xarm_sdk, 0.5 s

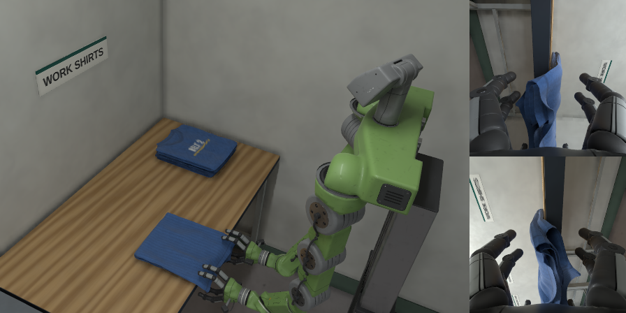R 466 -94 797, 100 0 -6, -6 0 -100, 100, tips 18 -58 147, 18 58 147, -18 56 147, -18 -53 147. L 467 110 797, 100 0 -5, 5 0 100, 101, tips 19 59 147, 18 -59 147, -18 -56 147, -18 57 147. Base. Camera 35 1124 2195, 27 -76 -59, -91 -40 9
right.set_servo_cartesian([466.2, -94.1, 797.0, -93.4, -0.1, -90.2])
right.set_gripper_position(676)
right.move_thumb(18.5, -58.4, 147.0)
right.move_index(18.4, 57.8, 147.1)
right.move_middle(-18.4, 56.0, 146.7)
right.move_ring(-18.4, -52.6, 146.6)
left.set_servo_cartesian([466.9, 109.5, 797.5, 93.1, 0.0, 90.1])
left.set_gripper_position(683)
left.move_thumb(18.5, 58.6, 146.8)
left.move_index(18.4, -58.8, 146.7)
left.move_middle(-18.4, -56.4, 146.9)
left.move_ring(-18.4, 56.6, 147.0)
base.move(0.0, 0.0, 0.0)

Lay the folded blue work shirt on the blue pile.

right.set_servo_cartesian([466.0, -93.4, 801.2, -93.3, -0.1, -90.2])
right.set_gripper_position(590)
right.move_thumb(18.5, -51.3, 147.0)
right.move_index(18.4, 50.7, 147.0)
right.move_middle(-18.4, 46.9, 146.7)
right.move_ring(-18.4, -43.4, 146.5)
left.set_servo_cartesian([466.6, 109.3, 801.1, 93.0, 0.0, 90.1])
left.set_gripper_position(601)
left.move_thumb(18.5, 52.9, 146.8)
left.move_index(18.4, -50.8, 146.8)
left.move_middle(-18.4, -49.0, 146.9)
left.move_ring(-18.4, 49.2, 147.0)
base.move(0.1, 0.0, 0.0)
